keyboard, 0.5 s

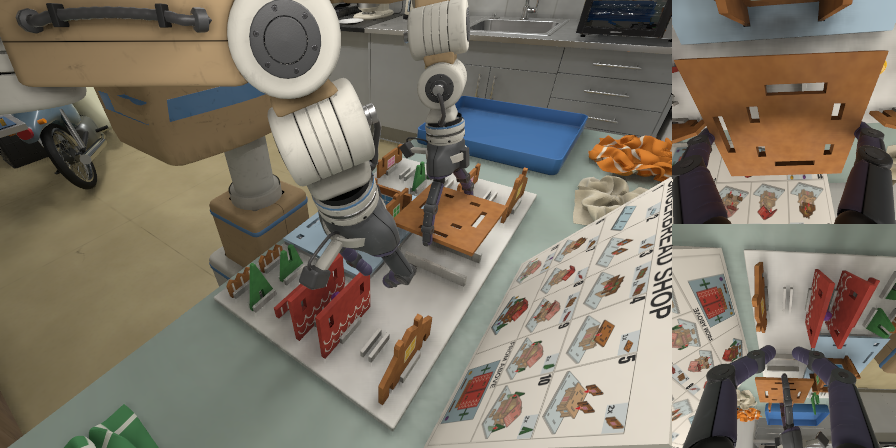R 30 336 329, 21 94 27, -79 -1 62, 18, tips 0 -18 146, 0 17 146. L 181 404 529, 14 98 -12, 63 0 77, 126, tips 0 84 140, 0 -84 140. Base. Camera 528, -4 61 79, 100 7 0

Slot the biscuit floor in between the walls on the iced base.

L> a18 r16 w18 e12 x1
